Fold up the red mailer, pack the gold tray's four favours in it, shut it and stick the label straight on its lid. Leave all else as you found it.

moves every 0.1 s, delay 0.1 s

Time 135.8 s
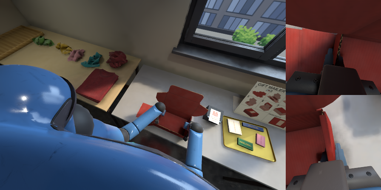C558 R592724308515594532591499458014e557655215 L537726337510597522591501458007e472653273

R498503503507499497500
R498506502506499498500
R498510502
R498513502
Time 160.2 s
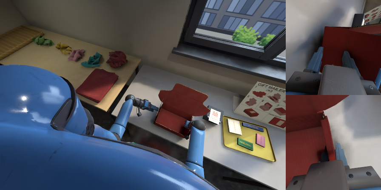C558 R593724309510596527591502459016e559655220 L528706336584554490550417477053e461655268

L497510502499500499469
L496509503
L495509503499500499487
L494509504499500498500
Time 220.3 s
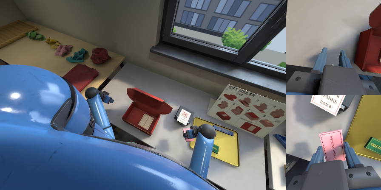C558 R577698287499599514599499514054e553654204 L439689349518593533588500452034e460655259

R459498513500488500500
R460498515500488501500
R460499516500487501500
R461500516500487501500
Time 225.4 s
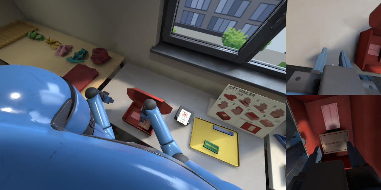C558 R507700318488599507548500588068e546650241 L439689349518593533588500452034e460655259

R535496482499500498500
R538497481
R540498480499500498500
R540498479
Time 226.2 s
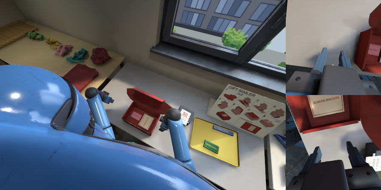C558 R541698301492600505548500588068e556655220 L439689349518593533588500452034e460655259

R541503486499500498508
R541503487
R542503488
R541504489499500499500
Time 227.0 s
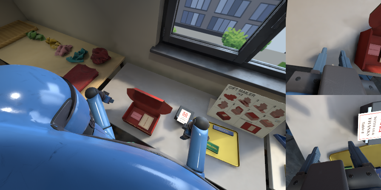C558 R577700289495600503548500588076e556655212 L439689349518593533588500452034e460655259

R538504490
R538504489499500498500
R537505488
R536506487499501498500
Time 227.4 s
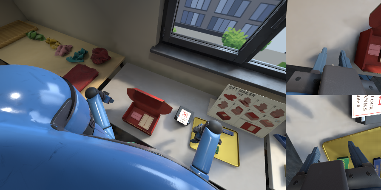C558 R594702284496600502548500588076e557655215 L439689349518593533588500452034e460655259

R536506488
R534507488499501498500
R533508489499501497500
R531510489
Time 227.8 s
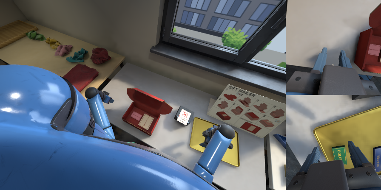C558 R611706278498600501549500587076e560655218 L439689349518593533588500452034e460655259

R529511489
R526512489
R523514489499501499500
R521516489
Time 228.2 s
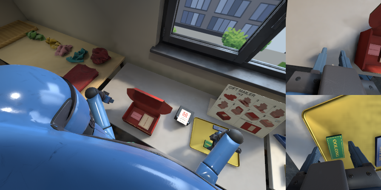C558 R624711273499600500550500587076e564654221 L439689349518593533588500452034e460655259

R517516489500500499500
R510510493
hold
hold
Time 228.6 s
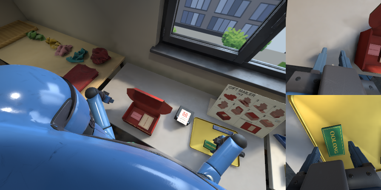C558 R630717270500600500550500587076e566654222 L439689349518593533588500452034e460655259

hold
R499503501501500501500
R499507501502500503500
R500509501502500503500
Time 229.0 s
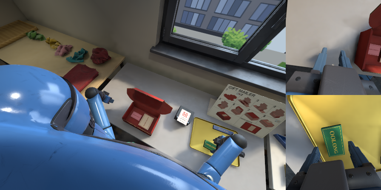C558 R630718270499600501550499587076e566654222 L439689349518593533588500452034e460655259

R500509501502500503500
R499509501502500504500
R499508501502500504500
R500508501502500503500
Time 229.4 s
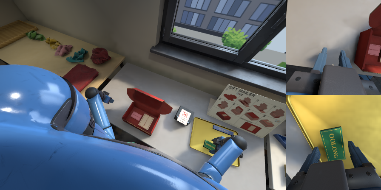C558 R629721270494600504550500587076e568654223 L439689349518593533588500452034e460655259

R500507500502500503500
R499504500
hold
hold
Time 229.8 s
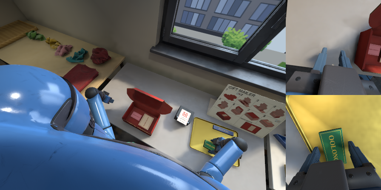C558 R629724271490599506550500587076e569654223 L439689349518593533588500452034e460655259

R500500500500500500495
hold
hold
hold
R500500500500500500495
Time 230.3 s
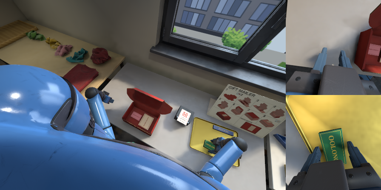C558 R629724271490599506550500587071e569654223 L439689349518593533588500452034e460655259

hold
R500499500500500500495
hold
R500500499500500500495
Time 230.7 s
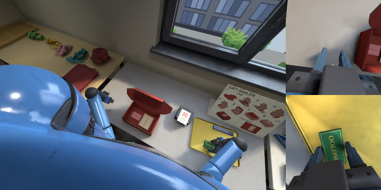C558 R629724271490599506550500587062e569654223 L439689349518593533588500452034e460655259

hold
R500500500500500500495
hold
R500500500500500500495
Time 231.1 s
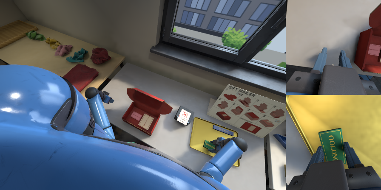C558 R629724271490599506550500587055e569654223 L439689349518593533588500452034e460655259

hold
R500500500500500500495
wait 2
R497488503
R494476506
R489474507
R485478507
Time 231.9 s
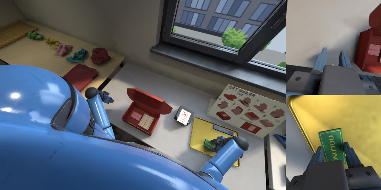C558 R628719272490599506550499586055e568654223 L439689349518593533588500452034e460655259

R480481507500499500500
R475483507
R470484508
R466485508
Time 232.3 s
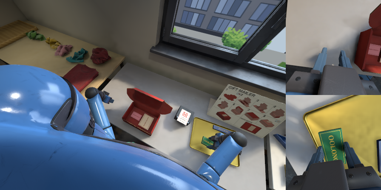C558 R619710275491599506549499587055e563655220 L439689349518593533588500452034e460655259

R464486509500499501500
R463489509
R463492510
R463493511
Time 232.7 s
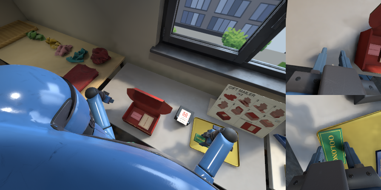C558 R604705279490599506549500587055e557655216 L439689349518593533588500452034e460655259

R463492511
R462493511
R460494512
R458494513
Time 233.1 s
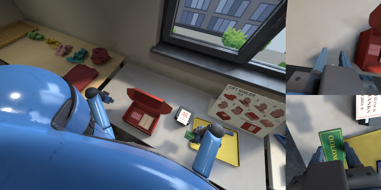C558 R585701284490599506549500587055e554655210 L439689349518593533588500452034e460655259

R459495513
R459495513
R459496514
R459497515
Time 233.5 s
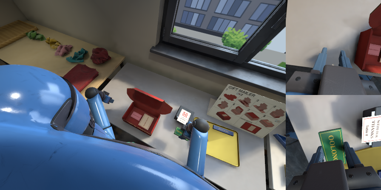C558 R569699289490599506549500587055e555655209 L439689349518593533588500452034e460655259

R459497517
R460498519
R461500520
R462502520
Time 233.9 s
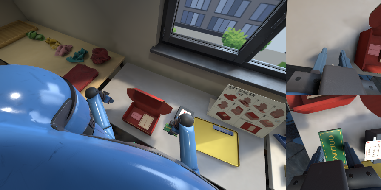C558 R550698296490599506549500587055e557655214 L439689349518593533588500452034e460655259

R461501520
R460500520
R461500519
R463500519
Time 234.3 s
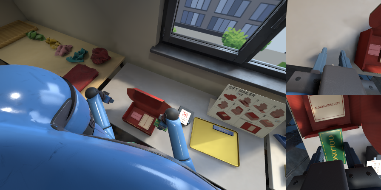C558 R533699304490599506549500587055e555654224 L439689349518593533588500452034e460655259

R464500520
R464500522
R465501522
R465503522
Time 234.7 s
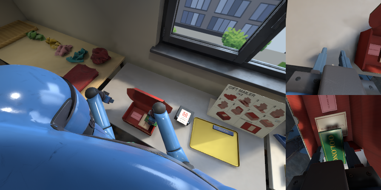C558 R515699314490599506549500587055e548651238 L439689349518593533588500452034e460655259

R466505521
R467507519
R469511518
R472513518
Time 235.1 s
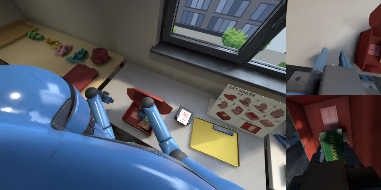C558 R502702322490599506549500587055e542648247 L439689349518593533588500452034e460655259

R477516515
R481519513
R486523511
R490527509
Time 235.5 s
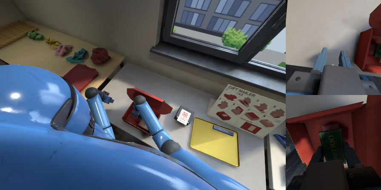C558 R490710330490599506549500587055e533641258 L439689349518593533588500452034e460655259

R495528506
R499525503
R501515501
R501505500
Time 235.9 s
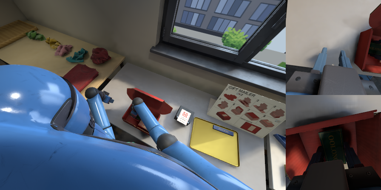C558 R488721332490599506549500587055e531637262 L439689349518593533588500452034e460655259

hold
hold
R501503499500500500514
hold
hold
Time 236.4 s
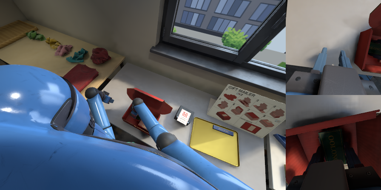C558 R487722332490599506549500587055e530637263 L439689349518593533588500452034e460655259

hold
hold
hold
hold
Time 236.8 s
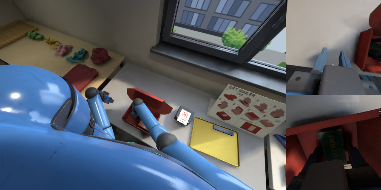C558 R488722332490599506549500587069e530637263 L439689349518593533588500452034e460655259

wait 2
R500487499
R500474499
R500472497
R502474495
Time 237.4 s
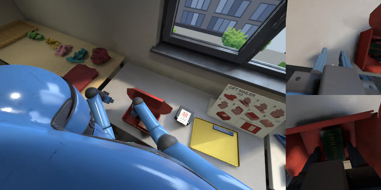C558 R488717332489599506549500587069e532639260 L439689349518593533588500452034e460655259

R510476491
R518477487
R525480482
R528484479
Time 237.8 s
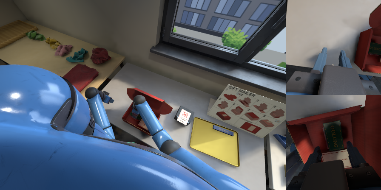C558 R492706328489599506549500587069e536643254 L439689349518593533588500452034e460655259

R529490480
R529494483
R531496483499499499500
R532496482
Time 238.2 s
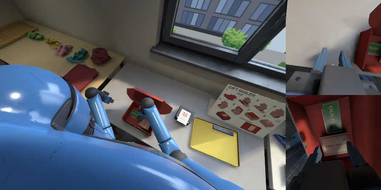C558 R504700320489599506549500587069e544649244 L439689349518593533588500452034e460655259

R534497482
R536497481499500499500
R537498481499499498500
R538499481
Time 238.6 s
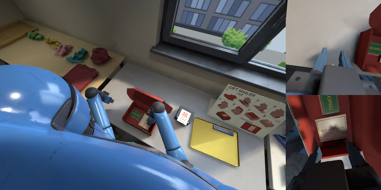C558 R519699312490599505548500588069e551653234 L439689349518593533588500452034e460655259

R537500481
R537500481499499499496
R537499481499499498500
R538499482
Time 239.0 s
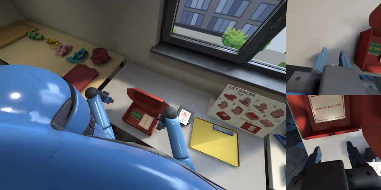C558 R536698303491600505546500589069e555655223 L439689349518593533588500452034e460655259

R539501484500499498500
R541501486499499498495
R542501490
R542501493499499499496
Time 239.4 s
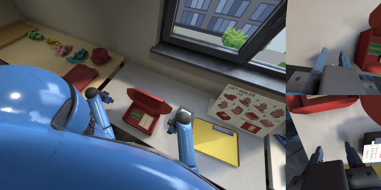C558 R554698296493600504545500589060e557655216 L439689349518593533588500452034e460655259

R543501495
R544501497500499498496
R545501499
R545502500499499498500
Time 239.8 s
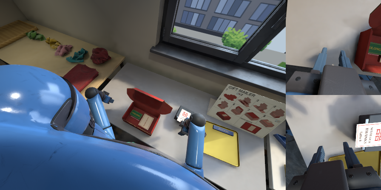C558 R573699294494600503544500590052e557655216 L439689349518593533588500452034e460655259

R545503502499499498500
R544503503
R543503503500500498500
R542504502499499498500
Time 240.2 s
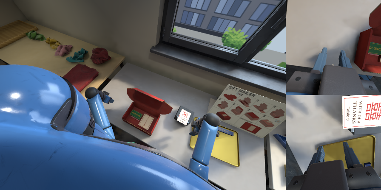C558 R593700294495600502543500590052e560655222 L439689349518593533588500452034e460655259

R542504501499499498500
R542504502500499498500
R541504504500499498500
R541504505
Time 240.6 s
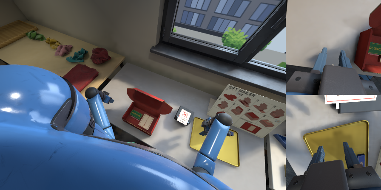C558 R614702295498600501541500591052e569653231 L439689349518593533588500452034e460655259

R540504505499499499500
R539505506499499498500
R538506506
R536507504500499499500
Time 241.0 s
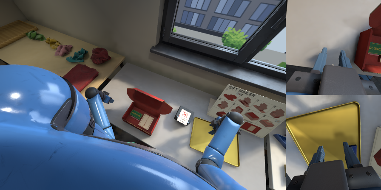C558 R629704297499600500540500591052e577650237 L439689349518593533588500452034e460655259

R534508503
R533508503
R532508503500500499500
R531508502
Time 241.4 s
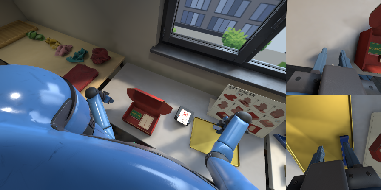C558 R646708299499600500540500592052e590643245 L439689349518593533588500452034e460655259

R529509502
R527511502
R524514501
R521514500
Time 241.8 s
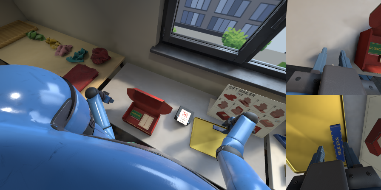C558 R658713300499600500540500592052e598637250 L439689349518593533588500452034e460655259

R513509500
hold
hold
R499499500500500499500
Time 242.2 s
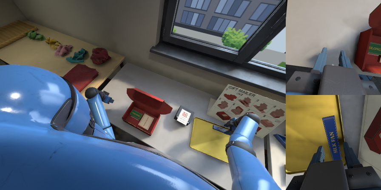C558 R663717300500600500540500592052e604631253 L439689349518593533588500452034e460655259

hold
hold
R500502499500500500494
R500504499
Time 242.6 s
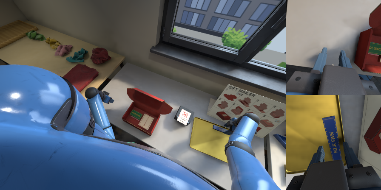C558 R664717300500600500540500592052e604632253 L439689349518593533588500452034e460655259

R500505499
R500505499
R500505499
R499505499500500500494
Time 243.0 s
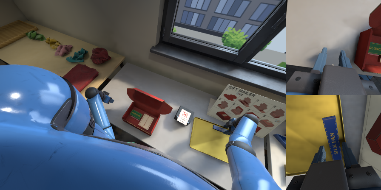C558 R663719300500600500540500592046e605631253 L439689349518593533588500452034e460655259

R500505499
R500504500
R500502500
hold
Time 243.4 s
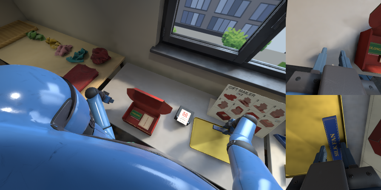C558 R663721299500600500540500592040e606630254 L439689349518593533588500452034e460655259

hold
hold
R500501500
R500502500
R500503500
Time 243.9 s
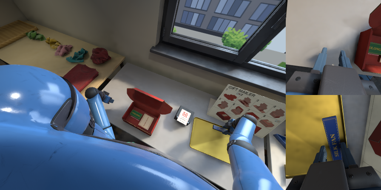C558 R663722299500600500540500592040e606630254 L439689349518593533588500452034e460655259

R500503499
R500503499
R500503500
R500504500
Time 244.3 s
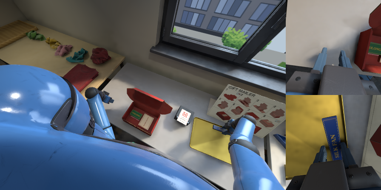C558 R663723299500600500540500592040e607628255 L439689349518593533588500452034e460655259

R500505499
hold
R499504498500500500495
hold
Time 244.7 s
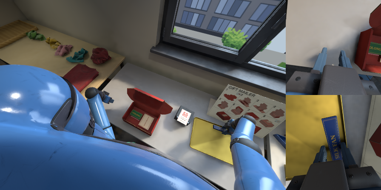C558 R664723300501600501539499592040e609627256 L439689349518593533588500452034e461655259

R499504498499500501500
hold
R499504498499500500495
hold
